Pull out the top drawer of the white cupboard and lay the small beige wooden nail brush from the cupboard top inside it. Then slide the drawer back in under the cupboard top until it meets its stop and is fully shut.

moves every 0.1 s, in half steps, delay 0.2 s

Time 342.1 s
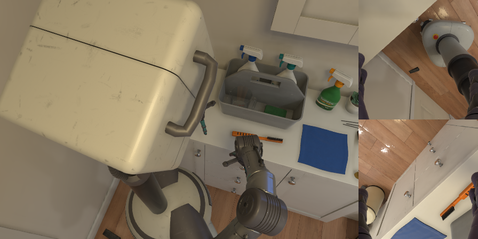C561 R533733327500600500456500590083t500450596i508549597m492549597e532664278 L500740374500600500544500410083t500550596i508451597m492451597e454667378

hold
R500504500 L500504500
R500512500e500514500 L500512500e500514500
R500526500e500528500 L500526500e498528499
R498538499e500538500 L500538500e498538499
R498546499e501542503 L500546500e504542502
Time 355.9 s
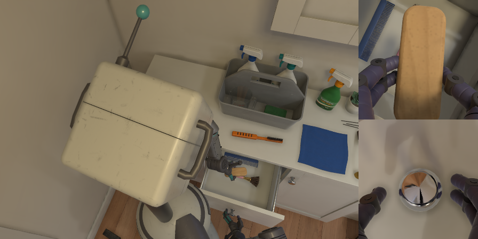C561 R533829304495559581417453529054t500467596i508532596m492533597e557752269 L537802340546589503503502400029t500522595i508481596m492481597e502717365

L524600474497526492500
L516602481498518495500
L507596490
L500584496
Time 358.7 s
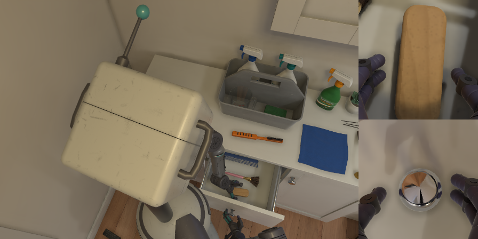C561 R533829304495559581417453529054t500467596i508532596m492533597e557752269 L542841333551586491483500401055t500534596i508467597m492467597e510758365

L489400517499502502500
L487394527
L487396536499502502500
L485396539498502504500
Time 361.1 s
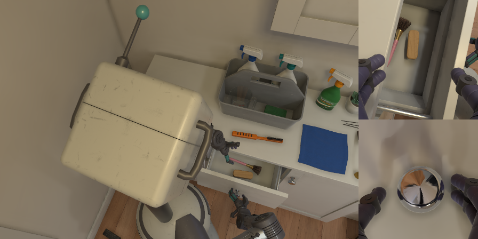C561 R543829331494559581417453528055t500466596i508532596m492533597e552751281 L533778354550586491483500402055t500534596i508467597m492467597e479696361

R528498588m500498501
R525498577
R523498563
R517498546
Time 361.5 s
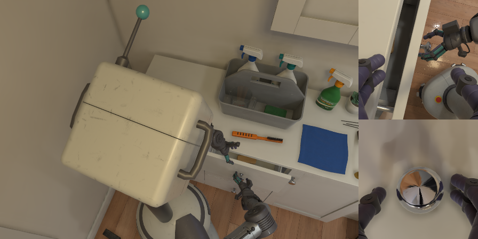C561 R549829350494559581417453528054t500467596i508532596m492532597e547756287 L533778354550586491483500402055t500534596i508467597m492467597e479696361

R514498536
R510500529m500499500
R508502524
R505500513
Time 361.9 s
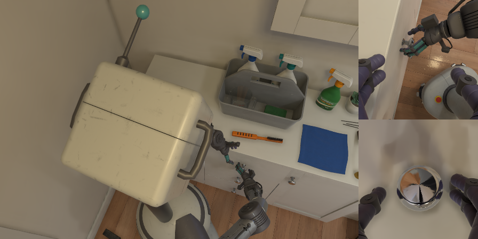C561 R552829358494559581417453529054t500467596i508532596m492532597e543760291 L533778354550586491483500402055t500534596i508467597m492467597e479696361

Rm500499500
hold
R501498507
R501496503m500498501
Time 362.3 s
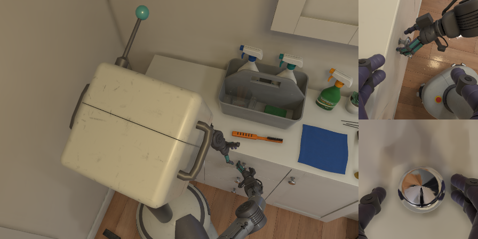C561 R552829359494559581416453528055t500467596i508532596m492533596e542761291 L533778354550586491483500402055t500534596i508467597m492467597e479696361

R500490487e520488481
R496484467m500499502
R490478444m500500501
R488472434
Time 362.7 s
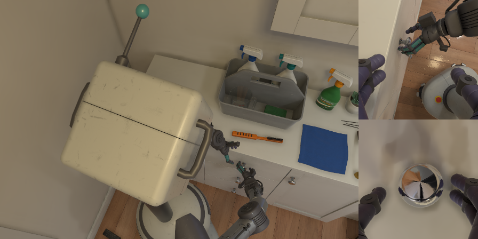C561 R552828356494559581416453528054t500467596i508532596m492532597e546759288 L533778354550586491483500402055t500534596i508467597m492467597e479696361

R489472437
R490476444m500500499
R492482454
R494488466
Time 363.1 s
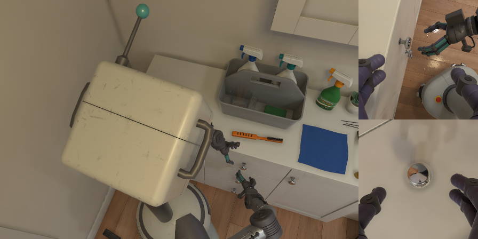C561 R549822342495559581417453529054t500467596i508532596m492532597e552748281 L533778354550586491483500402055t500534596i508467597m492467597e479696361

R498492481
hold
hold
hold
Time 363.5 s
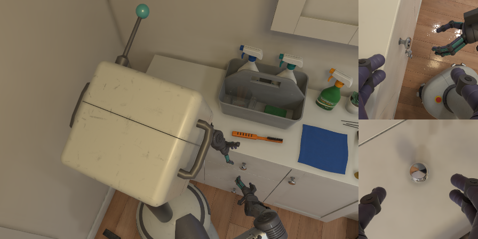C561 R549820338495559581417453529054t500467596i508532596m492532596e553745278 L533778354550586491483500402055t500534596i508467597m492467597e479696361

hold
hold
hold
hold
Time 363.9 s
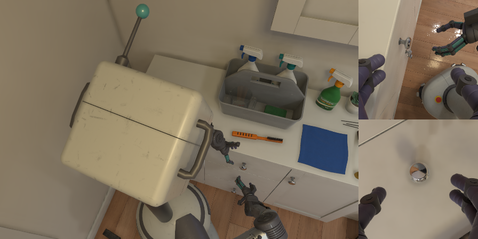C561 R549820338495559581417453529054t500467596i508532596m492532596e553745278 L533778354550586491483500402055t500534596i508467597m492467597e479696361

hold
hold
hold
hold
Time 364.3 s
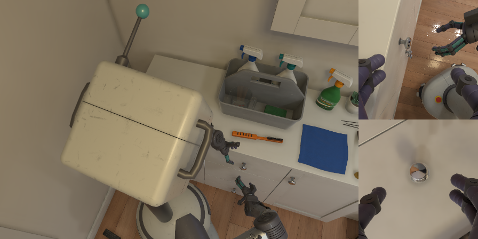C561 R549820338495559581417453529054t500467596i508532596m492532596e553745278 L533778354550586491483500402055t500534596i508467597m492467597e479696361

done
